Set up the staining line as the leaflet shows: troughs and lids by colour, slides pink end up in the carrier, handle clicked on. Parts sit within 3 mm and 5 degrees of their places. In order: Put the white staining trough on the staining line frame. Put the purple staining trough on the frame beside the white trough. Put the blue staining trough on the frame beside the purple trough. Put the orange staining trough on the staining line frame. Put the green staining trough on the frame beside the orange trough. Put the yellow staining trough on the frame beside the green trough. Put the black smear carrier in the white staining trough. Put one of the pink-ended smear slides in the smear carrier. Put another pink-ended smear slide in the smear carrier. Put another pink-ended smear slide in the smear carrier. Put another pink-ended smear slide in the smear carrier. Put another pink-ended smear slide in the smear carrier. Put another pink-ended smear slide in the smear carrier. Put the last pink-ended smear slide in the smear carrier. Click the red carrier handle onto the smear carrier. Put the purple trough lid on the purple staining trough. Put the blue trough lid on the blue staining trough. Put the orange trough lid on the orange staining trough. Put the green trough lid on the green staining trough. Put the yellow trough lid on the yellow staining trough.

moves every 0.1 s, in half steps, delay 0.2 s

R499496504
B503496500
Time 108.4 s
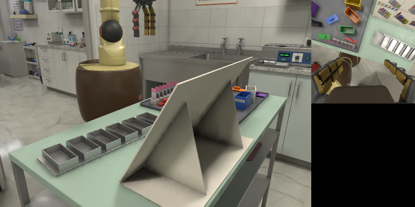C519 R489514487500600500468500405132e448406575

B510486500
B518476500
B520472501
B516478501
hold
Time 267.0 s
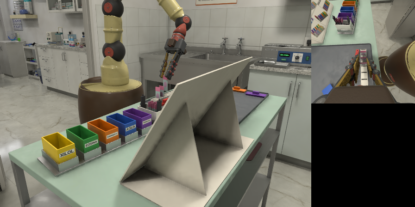C519 R513555522468583455420502560025e459429577

R486460454510472496500
R484470448511468494500
R481474445509466495500
R482478443507464494500
R482480443507464494500
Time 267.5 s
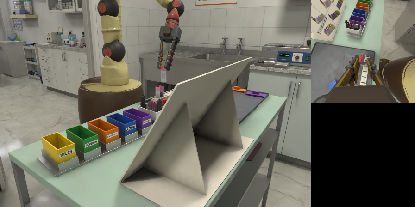C519 R509545509483588457408501538025e444427582

R482484443505464493500
R480488442503464493500
R480492442502464494500
R482492443500464494500
R482494441498464493500
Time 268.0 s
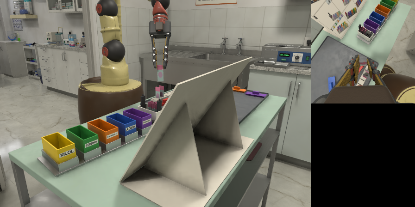C519 R505541493503591459400505506025e439427586

R481496441497464492500
R478498442497464492500
R478498442494464493500
R478496442492464493500
R480496442492464493500
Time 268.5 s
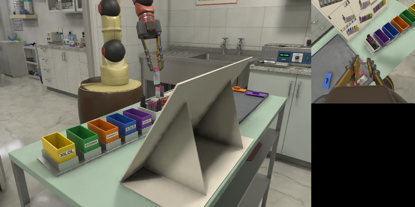C519 R500541477523590462405512472025e442427584

R480500442492464493500
R480502442490466494500
R482504443486468492500
R483504446487468490500
R481508450488472491500
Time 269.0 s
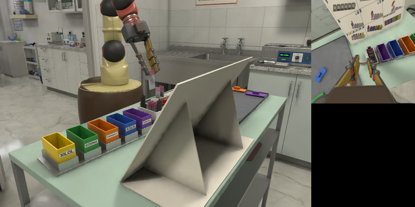C519 R495542461541584465420515442025e445428571

R484514455490480494500
R488522470493488497500
R494526487
R496524499
R497518503
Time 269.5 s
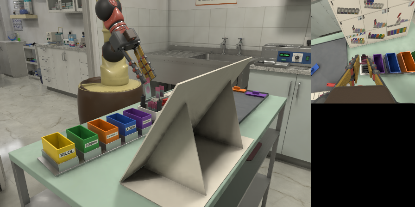C519 R492547450551580467431515429025e446431557

hold
hold
R499496502
hold
hold
hold
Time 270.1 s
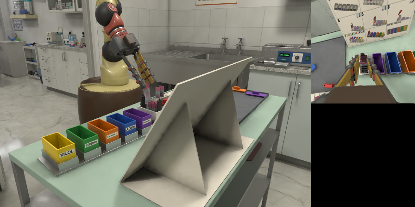C519 R492550450550580467431514429025e446432556

R500496506
hold
hold
hold
hold
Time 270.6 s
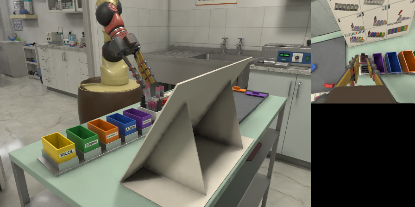C519 R492550450550580467431514429025e446432556

R499506504500498500500
R499516504
R499528504498498499500
R499532504
R499530504
R499522504
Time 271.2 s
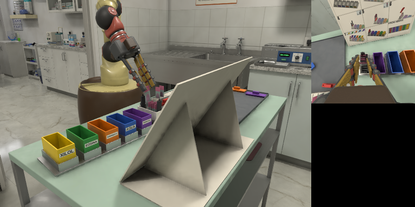C519 R492555451551580467432514428025e446433552

R499514504
R499506502
R497500501
R497500501
R497498501
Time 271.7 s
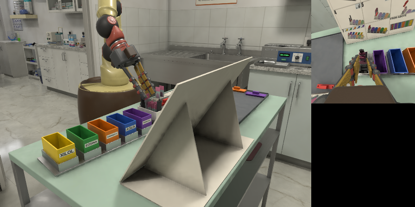C519 R492560451551579467432514428025e447434550

R499498502497500503500
R503498508490500509500
R507500514486500514500
R509506516487500512500
R506514511493500508500
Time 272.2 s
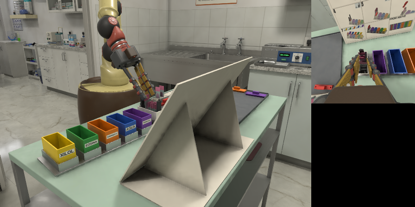C519 R492561451548580463431508428025e448434553

R500518506
R497516501499500502500
R497512503
R500504504
R500500504
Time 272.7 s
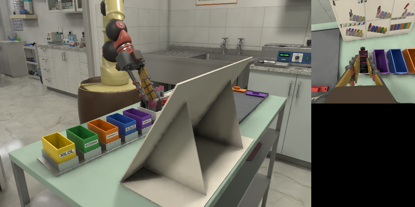C519 R494565452543580459431500427025e449435553

hold
hold
R499500504502500501515
R499500504500500500511
R499500504500500500500
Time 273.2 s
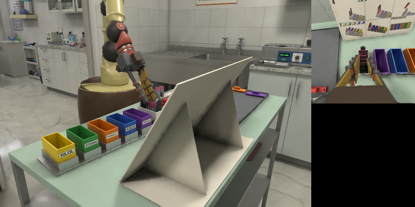C519 R494566452543580459431500428025e449435552

hold
hold
hold
hold
hold
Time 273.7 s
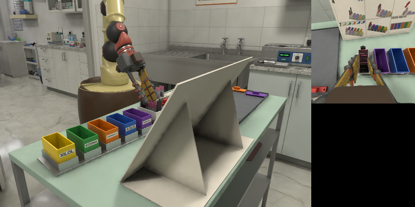C519 R494566452543580459431500428036e449435552

hold
hold
R499482502
R499466502
R499456504
R499456508501502498505
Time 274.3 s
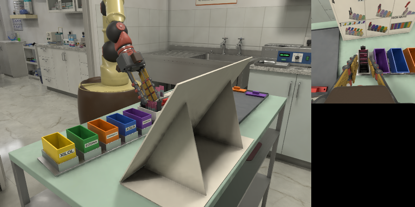C519 R494564452543580459431500428036e448434554

R505460521504508500500
R509468536506514502500
R511478548509522504500
R510486551511530504505
R509490547509530504500
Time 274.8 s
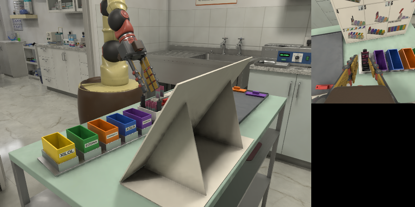C519 R495555458539582458426502433036e447430565

R510494540509528504497
R508494540508526501500
R508494540508526501500
R509494542506528502500
R509494542506530502500
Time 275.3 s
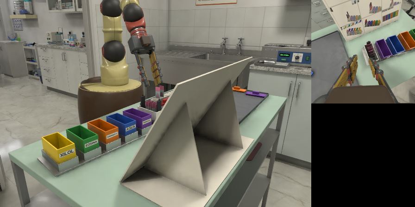C519 R498553469526587457411504455038e447427574

R510496545506530502500
R509498549506532502500
R510498551503536503500
R510498551503538503500
R512500552501538503500
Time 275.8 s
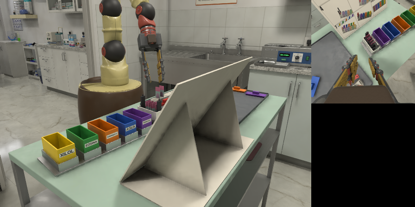C519 R501553481511589456402503482038e445427579

R512500552499538502500
R510498551499538502500
R509500553499538502500
R509502553497538503500
R510506551495536502500
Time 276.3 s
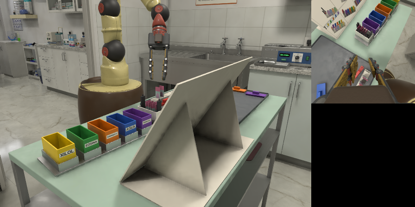C519 R504553495492589455402500518038e447427579

R512508550493536502500
R511510549492536503500
R509512547492534503500
R506518543493530502500
R504526538494522500500
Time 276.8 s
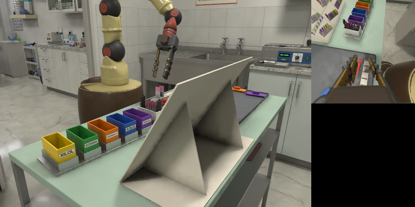C519 R507555509474585454413500549038e456428576

R503528529496514500500
R500524515500508500500
R499516504
R498506499
hold
